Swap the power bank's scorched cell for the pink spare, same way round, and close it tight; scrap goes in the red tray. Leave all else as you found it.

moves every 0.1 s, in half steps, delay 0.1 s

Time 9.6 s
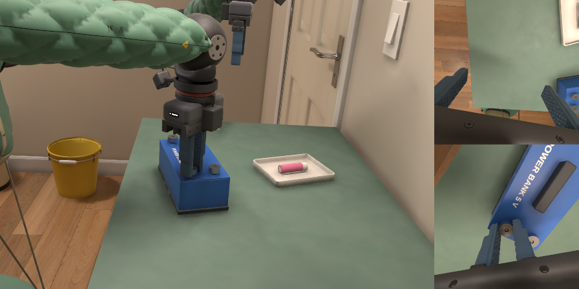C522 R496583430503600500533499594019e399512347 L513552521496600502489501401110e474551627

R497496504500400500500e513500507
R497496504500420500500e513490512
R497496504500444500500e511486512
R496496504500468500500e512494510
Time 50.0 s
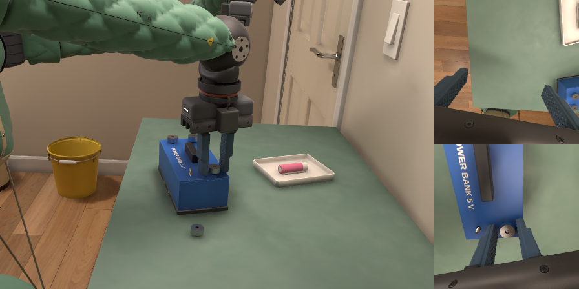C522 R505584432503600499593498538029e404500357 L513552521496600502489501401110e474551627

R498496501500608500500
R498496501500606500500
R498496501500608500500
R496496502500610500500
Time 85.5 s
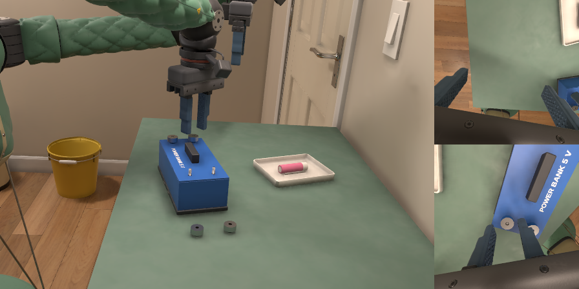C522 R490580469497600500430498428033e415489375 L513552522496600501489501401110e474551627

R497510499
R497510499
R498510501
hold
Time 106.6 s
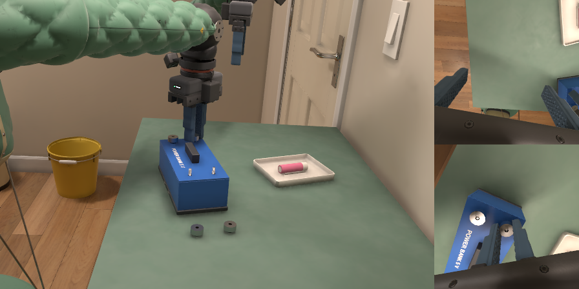C522 R495583468503600500549498587018e423516363 L513552521496600502489501401110e474550627

R496496502500398500500e506496508
R496496502500398500500e508500507
R496496502500408500500e508500507
R496496502500430500500e503478514
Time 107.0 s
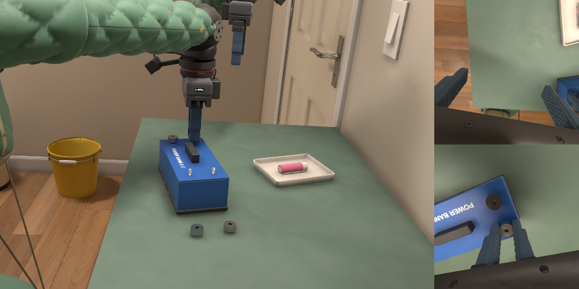C522 R494583470502600502475498597018e423516363 L513552522496600501489501401110e474551627

R496496502500458500500e502472517
R496496500498482501500e505488511
hold
hold
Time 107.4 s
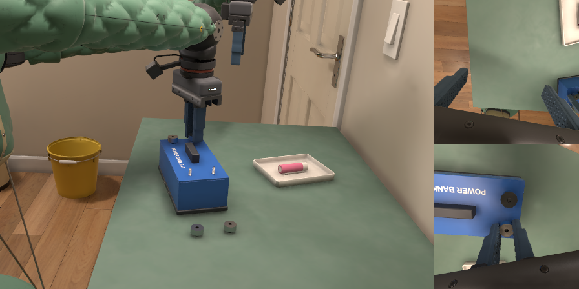C522 R494583470501600503442498582018e422511364 L513552522496600501489501401110e474550627

R496496502500500500515
R496496502500500500511
hold
hold
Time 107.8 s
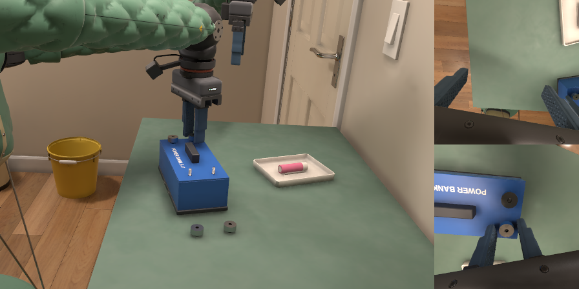C522 R493583470501600503442498582030e422512364 L513552521496600501489501401110e474550627

R498498501
hold
hold
R498496501500516500500e505484513
R498496501500536500500e498460523
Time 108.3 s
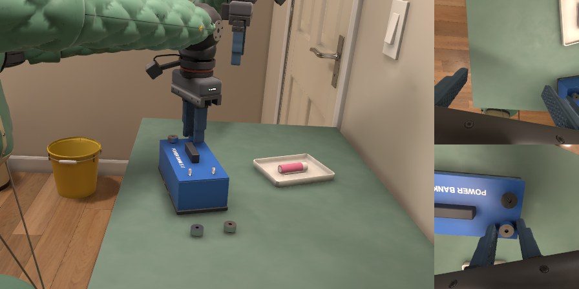C522 R493583470501600503446498584029e421510365 L513552521496600502489501401110e474551627

R496494502500564500500
R498496501500590500500
R500498500500604500500
R498498501500606500500
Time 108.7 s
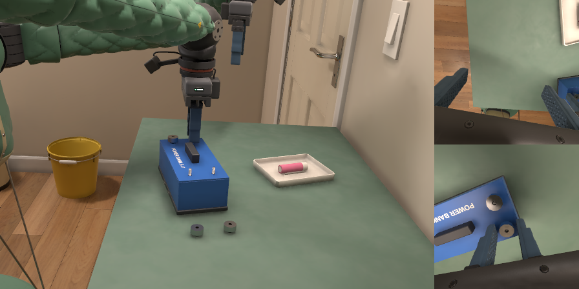C522 R494583469502600502495498600029e419502368 L513552522496600501489501401110e474551627

R498496501500602500500e507490514
R498494501500600500500e510496511
R498498501500602500500e507484519
R498496501500602500500e503470528
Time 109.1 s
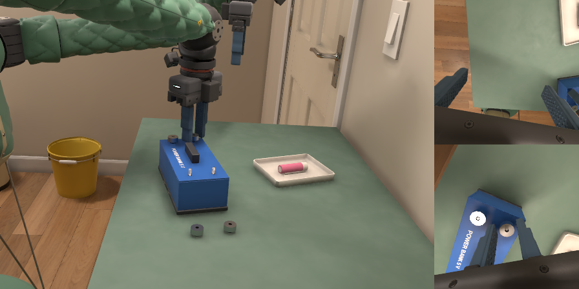C522 R495583468503600500566498575029e417497371 L513552521496600501489501401110e474551627

R498496501500606500500e502466530
R498496501500606500500e503466532
R496496502500606500500e505472531
R498496501500608500500e508490521
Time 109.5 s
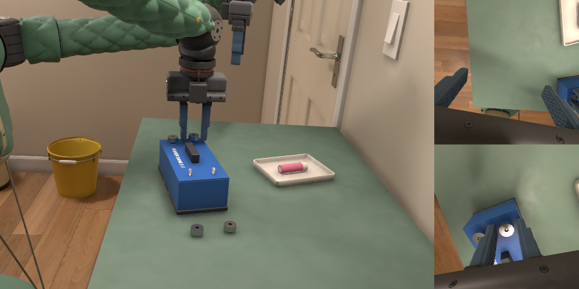C522 R494583466502600498600498506029e415488376 L513552522496600501489501401110e474550627

R500498500500608500500e514504511
R498498501500606500500e516510505
R496498502500608500500e514510506
R496496502500606500500e513510504
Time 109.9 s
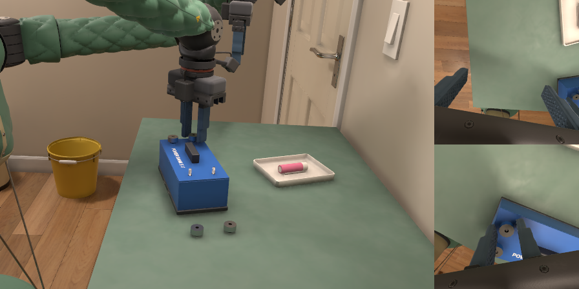C522 R493583466500600497574498432029e414485377 L513552522496600501489501401110e474550627

R498496501500608500500e513510504
R498496501500608500500e515510504
R498498501500606500500e513510504
R498498501500608500500e513508504
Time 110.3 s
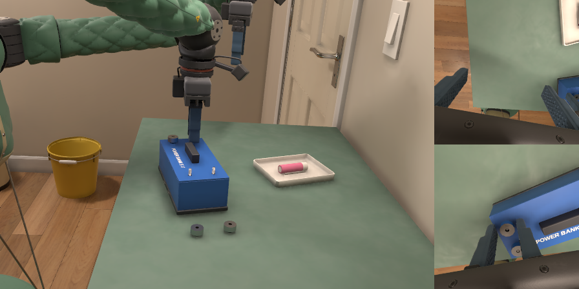C522 R491583467497600498491498400029e415485378 L513552522496600501489501401110e474551627

R498498501500606500500e513510504
R498496501500608500500e513510503
R497496499500608500500e513510503
R497496499500608500500e513508503
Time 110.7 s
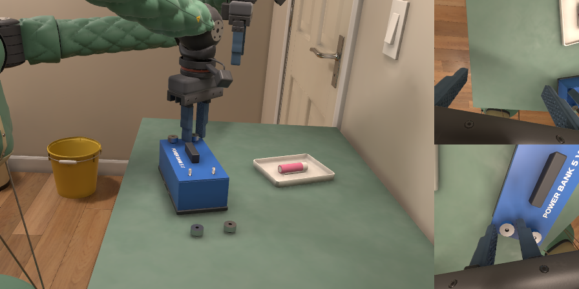C522 R491583469497600500429498430029e415485378 L513552522496600501489501401110e474551627

R498498501500608500500e513508504
R498498501500606500500e513510504
R498498501499598498500e513510504
R498498501499576498500e513510504
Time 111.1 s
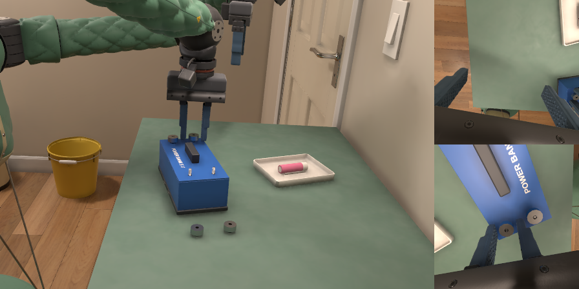C522 R492583470498600502401498510029e415485378 L513552522496600501489501401110e474551627

R498498501500550500500e513510504
R498498501500522500500e513510504
Re513508504
hold
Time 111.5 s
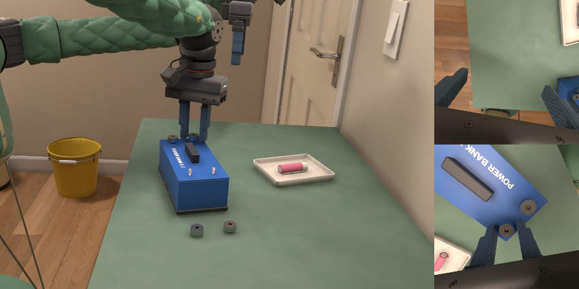C522 R492583470499600503405498532029e415486378 L513552522496600501489501401110e474551627

R498496501500500500480
hold
hold
hold
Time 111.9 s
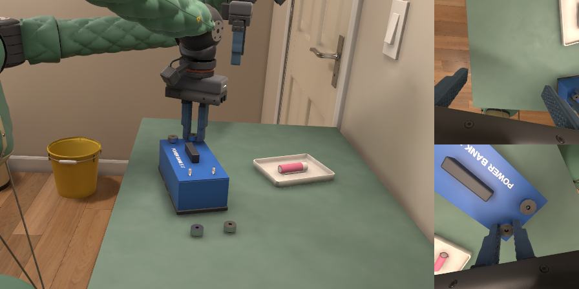C522 R492583470499600503405498532019e415485378 L513552522496600501489501401110e474551627

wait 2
R498496501500478500500
R498496501500452500500
R497496499500424500500e521542480
R497496499500404500500e523552475
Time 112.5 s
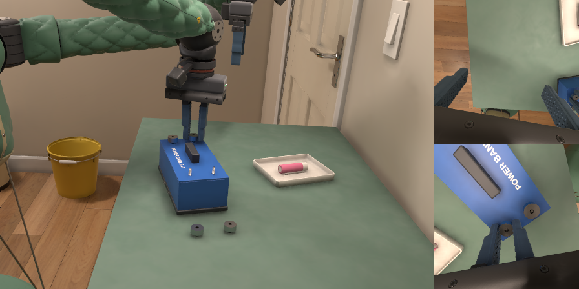C522 R492583470498600502400498508018e415487377 L513552522496600501489501401110e474551627

R497496499502396499500e522552478
R497496499500394500500e521550480
R497494499500392500500e523548484
R500494500500392500500e522546487
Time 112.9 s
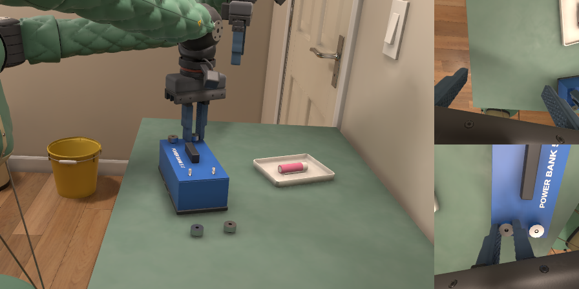C522 R490583469497600501424498435018e418496371 L513552522496600501489501401110e474551627

R500494500500394500500e520544490
R500494500500392500500e520544490
R498492501500394500500e518540491
R498494501500394500500e519538493
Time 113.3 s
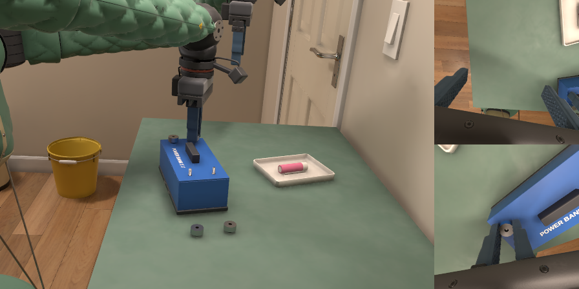C522 R491583467497600498495498400018e420505367 L513552522496600501489501401110e474551627

R498494501500394500500e519538493
R498494501500392500500e518538495
R499494503500392500500e518536495
R499492503500394500500e517536498
